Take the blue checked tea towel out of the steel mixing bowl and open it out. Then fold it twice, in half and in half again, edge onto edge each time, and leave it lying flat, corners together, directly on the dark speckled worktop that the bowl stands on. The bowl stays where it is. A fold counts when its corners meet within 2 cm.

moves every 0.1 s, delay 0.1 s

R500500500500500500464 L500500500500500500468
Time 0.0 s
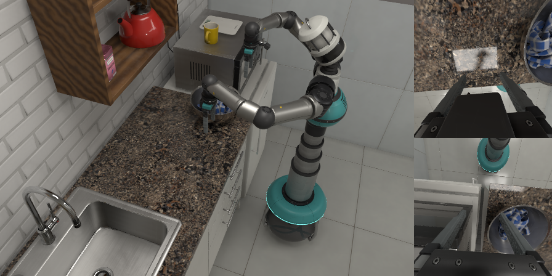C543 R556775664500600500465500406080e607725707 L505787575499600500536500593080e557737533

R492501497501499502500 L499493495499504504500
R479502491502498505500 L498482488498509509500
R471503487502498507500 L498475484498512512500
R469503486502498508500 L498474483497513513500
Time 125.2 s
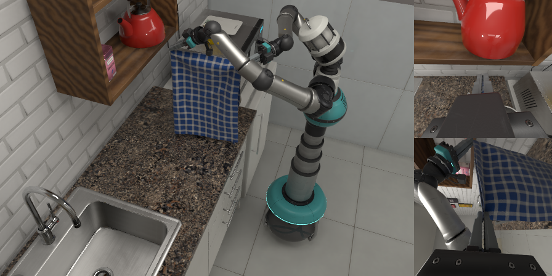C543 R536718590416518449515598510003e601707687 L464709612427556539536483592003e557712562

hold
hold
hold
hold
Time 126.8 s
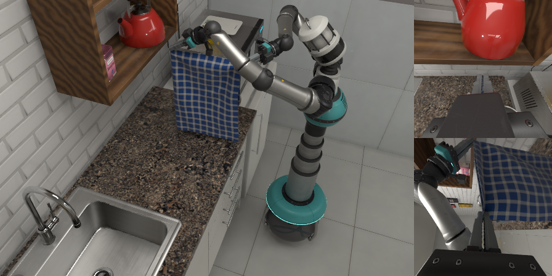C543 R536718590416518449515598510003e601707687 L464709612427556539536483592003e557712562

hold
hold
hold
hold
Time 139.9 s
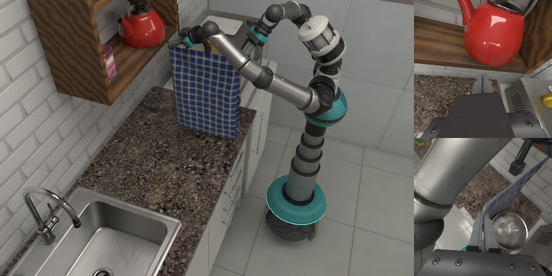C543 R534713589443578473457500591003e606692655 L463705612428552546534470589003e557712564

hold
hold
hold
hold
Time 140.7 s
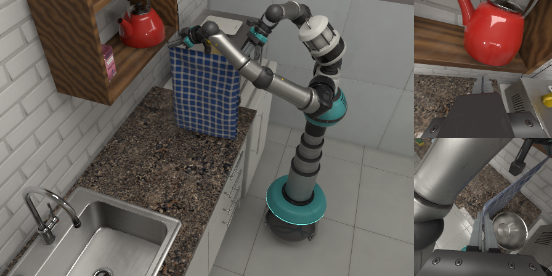C543 R534713589443578473457500591003e606692655 L463705612428552546534470589003e557712564

hold
hold
hold
hold
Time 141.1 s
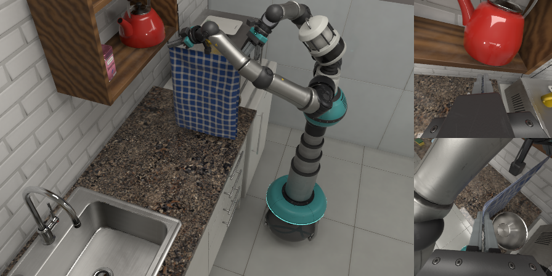C543 R534713589443578473457500591003e606692655 L463705612428552546534470589003e557712564

hold
hold
hold
R500500499 L497500484500493500500
R501500498 L494500469500487500500
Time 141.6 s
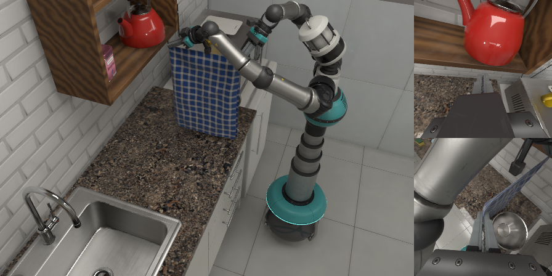C543 R534713589443578473457500590003e606692655 L462705610426553543531470590003e557712562

R502500496501500500500 L493499461500485501500
R502500496 L494499461500485500500
R502499497501500501500 L497500457500484500500
R502500498 L500499453500483500500
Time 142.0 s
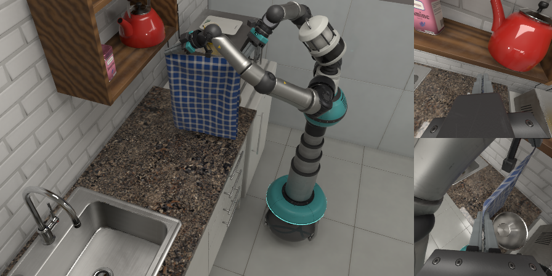C543 R534713588443578474457499590003e606691654 L460704593418552525510469595003e558712554

R502500497 L502500449500483500500e509497477
R501500497501500500500 L504499450500483500500
R502500497 L508500451499483500500
R502500497501499501500 L512500451499483500500
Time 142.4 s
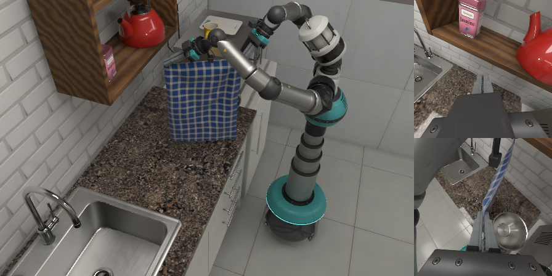C543 R535713586442578475457497590003e606691652 L462704571415552504485469594003e562711544

R502500497 L515499451500483500500
R502499497 L517499452500483500500
R502499497501500500500 L520500454500483500500
R502500497 L524500456500483500500e513500481
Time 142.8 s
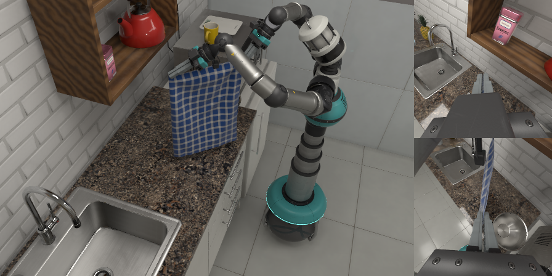C543 R536713585442578475456496590003e607691652 L470704550416552482462469587003e567713534

R502500497 L527499457500483499500
R502500497501500501500 L528499459500483499500
R501500497 L530500462499483500500
R501500497 L532500465499484500500
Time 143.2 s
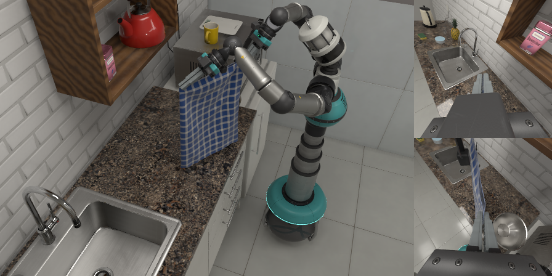C543 R537713584442578476456495590003e607691650 L482704532423552462442469575003e572714526

R502499498501500500500 L533500468500484500500
R502499498 L533500470500484499500e512501488
R501500498 L531500475500486499500
R501500498500499501500 L528499480500488500500
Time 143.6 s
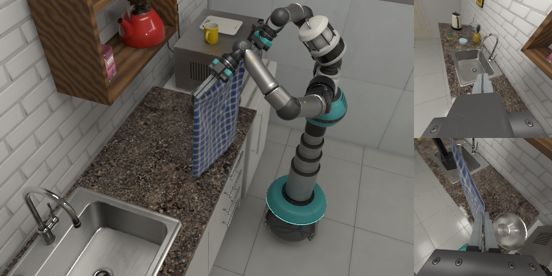C543 R537713583442578477456494590003e607691649 L496704520434552446427469560003e577715521

R501500498 L525500484500490500500
R501500498501500500500 L524500485500491499500
L524500486500490499500
R501500498 L523500487500491500500e508498495
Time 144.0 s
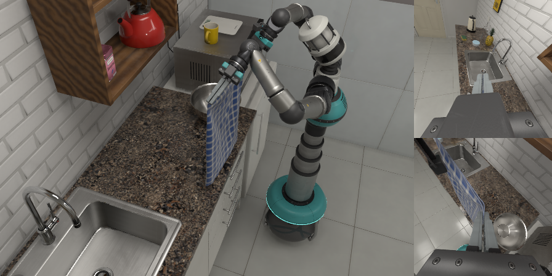C543 R538713582442578477455493589003e607691649 L507705513443552437418469549003e579717518

L514500492500494500500e508497496
hold
hold
L499500500
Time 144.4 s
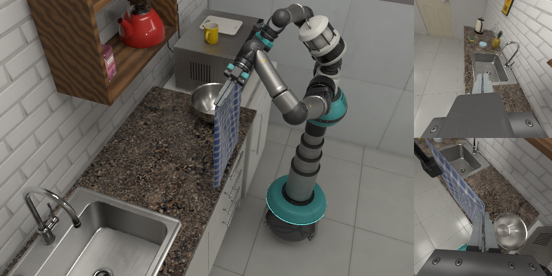C543 R538713582442578477455493589003e607691648 L511705511446552434416469545003e581716517

hold
hold
hold
hold
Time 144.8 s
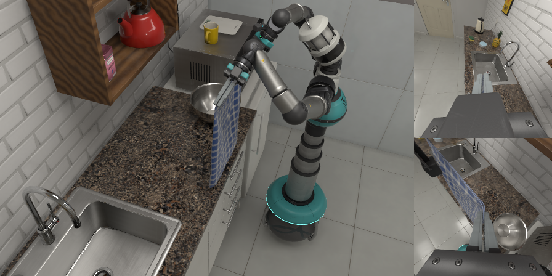C543 R538713582442578477455493589003e607691648 L511705511446552434416470545003e581716517

hold
hold
hold
hold
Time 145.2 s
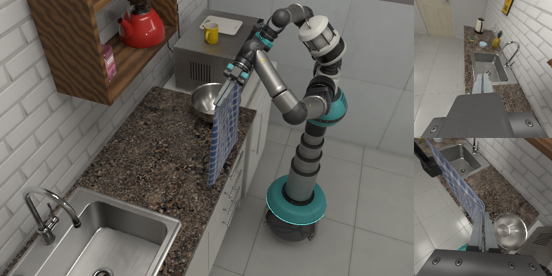C543 R538713582442578477455493589003e607691648 L511705511446552434416470545003e581716517

hold
hold
hold
hold
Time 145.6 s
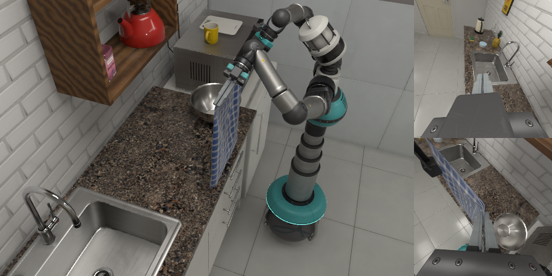C543 R538713582442578477455493589003e607691648 L511705511446552434416470545003e581716517

hold
hold
hold
hold
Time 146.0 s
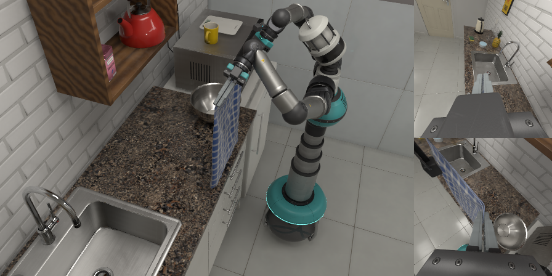C543 R538713582442578477455493589003e607691648 L511705511446552434416470545003e581716517

hold
hold
hold
hold
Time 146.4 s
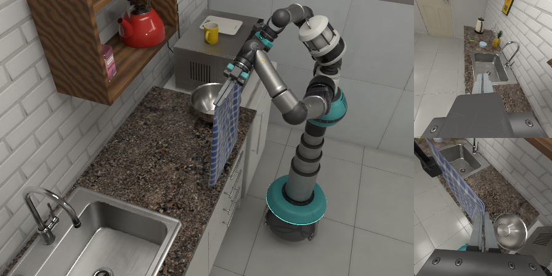C543 R538713582442578477455493589003e607691648 L511705511446552434416470545003e581716517

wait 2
Re494505502
Re489509504
Re488510503
R499502501e488511503 L499502501500501501500
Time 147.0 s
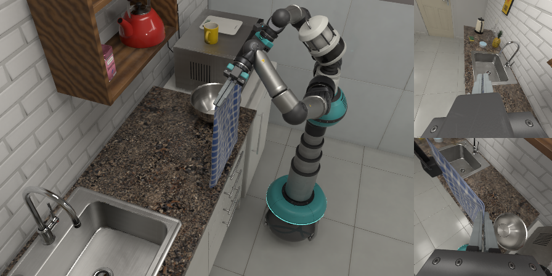C543 R538713582442578477455493589003e604694649 L510705511446552434416470545003e581716517

R495508503e488511504 L496508502500503502500
R489513505501501501500e490509504 L491512503500505503500
R485514506501502501500e492507503 L486514505500505503500
R483513507501502500500e493507501 L484513506501504503500
